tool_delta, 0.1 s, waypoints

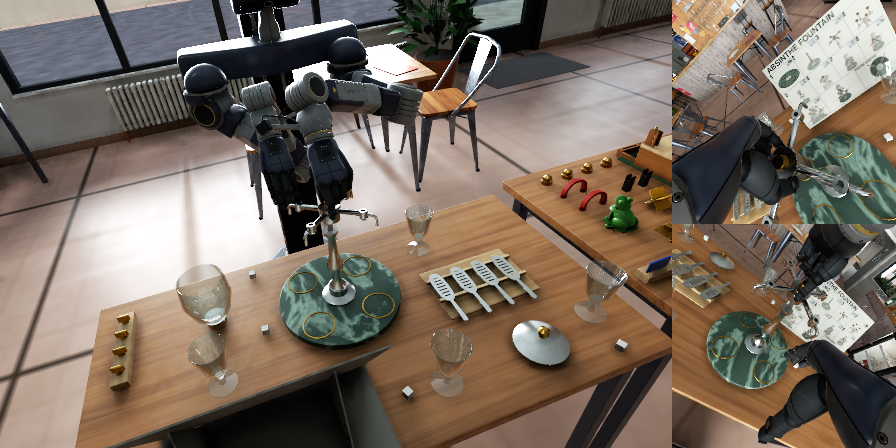R -172 539 854, 0 100 0, 30 0 -95, 96, tips 15 -12 123, 21 106 124, 4 106 125, -13 107 122, -28 104 102. L -67 486 694, 0 100 -1, -32 0 95, 24, tips 14 -20 124, 14 -72 125, 7 -45 62, -10 -42 56, -22 -42 51. Base. Camera 765, -6 61 79, 99 10 0

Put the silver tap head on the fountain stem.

R501500500500500500500 L503501502491499501486t504463487i506535486m500500500r500501501l500500500
